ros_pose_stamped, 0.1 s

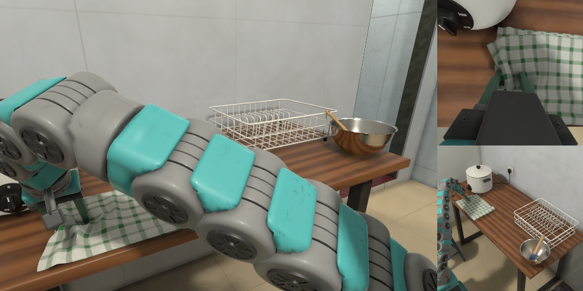R 591 422 17, 47 -5 -88, -3 -100 5, 40. Camera 61 345 341, 84 -42 -34, -45 -89 -1
pose: {position: {x: 0.5911, y: 0.4216, z: 0.0173}, orientation: {x: 0.970, y: -0.008, z: 0.242, w: 0.026}}
gripper: {position: 0.0400}

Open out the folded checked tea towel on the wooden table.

pose: {position: {x: 0.5915, y: 0.4223, z: 0.0124}, orientation: {x: 0.970, y: -0.007, z: 0.240, w: 0.027}}
gripper: {position: 0.0341}
